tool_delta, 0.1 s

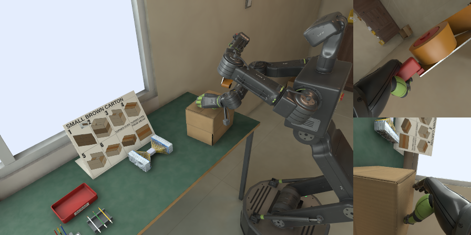R 125 746 1133, 6 61 79, -99 -7 12, 86, tips 7 -3 124, 17 100 126, 4 98 125, -12 99 122, -27 95 107. L 275 543 1442, -53 22 82, -79 -47 -39, 0, tips 4 -53 108, 20 -32 76, 7 -35 76, -8 -27 73, -19 -28 72. Base. Camera 942, -4 58 81, 100 6 0

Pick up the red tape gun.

R504500507500500499484t508506502i504500500m500499500r500500500l499503498 L544490504501501500500t508482489i500499499m499503497r499500496l503500496 B500500500
